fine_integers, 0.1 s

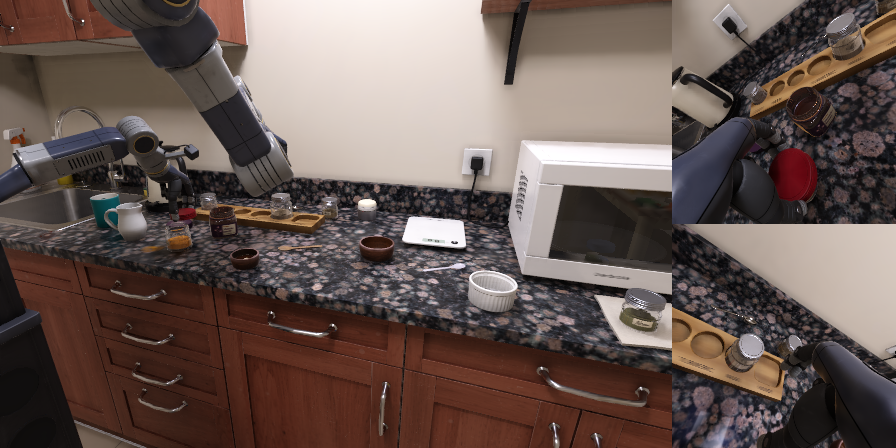R 559 -79 193, -1 -1 -100, 98 -20 -1, 79, tips 15 -1 124, 23 94 126, 6 94 125, -10 40 66, -21 39 60. L 392 90 113, 0 0 -100, -95 -32 0, 57, tips 15 -10 125, 24 -83 125, 5 -81 125, -9 -40 60, -21 -40 54. Base. Camera -317 -605 409, 88 33 -35, 35 -94 -1
55864,-7889,19261,-24344,-19846,289,7946,1509,-64,12448,2332,9413,12552,592,9351,12524,-974,4002,6570,-2100,3877,5965,39189,8979,11308,-25509,18319,-10,5722,1498,-962,12465,2364,-8250,12542,549,-8118,12520,-946,-4017,6021,-2111,-3970,5429,0,0,0

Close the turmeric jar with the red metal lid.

55882,-7893,19252,-24351,-19848,296,7976,1464,-144,12454,2336,9407,12554,588,9368,12525,-979,3991,6567,-2068,3882,5969,39805,12260,11257,-26830,16238,120,4280,1806,-4648,11656,2195,-6178,12240,537,-6277,12032,-946,-4117,5721,-2111,-4070,5229,3,-13,-2
